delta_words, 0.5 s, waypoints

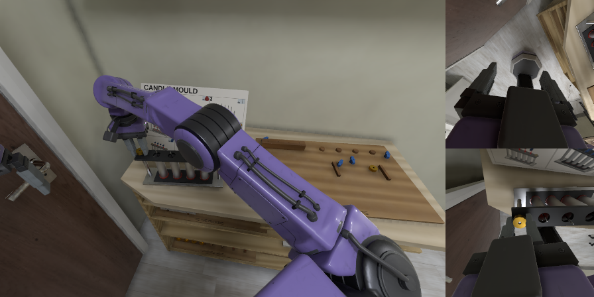R -280 433 449, 0 100 -1, 99 0 12, 27. L -413 319 196, 0 100 0, 83 0 56, 94. Base. Head -34 43. Camera 1426, 0 69 73, 100 0 0

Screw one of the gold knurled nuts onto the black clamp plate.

R left 2 down 1 away 3 tipaway 1 cw 71 close 27 L left 1 tipaway 0 B500500500
